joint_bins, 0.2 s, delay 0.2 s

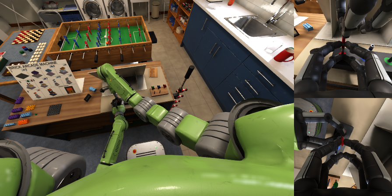R joints -38 41 7 57 131 133 145, 530 150 887, 1 0 -100, 92 40 1, 2, tips 18 -10 147, 18 8 147, -18 7 146, -18 -6 146. L joints -19 -35 25 92 108 35 -29, 510 166 830, 93 14 -34, 15 -99 0, 4, tips 18 10 146, 18 -10 146, -18 -7 146, -18 5 146. Torso joints 716. Base. Camera 98 -9 1545, 49 -8 -87, -16 -99 0

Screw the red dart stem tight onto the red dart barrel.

128 132 130 119 132 122 76 16 128 126 128 128 129 128 128 130 128 128 126 128 128 128 128 128 128 128 128 0 128 128 128 128 128 128 128 128 128 128 128 128 128 128 128 128
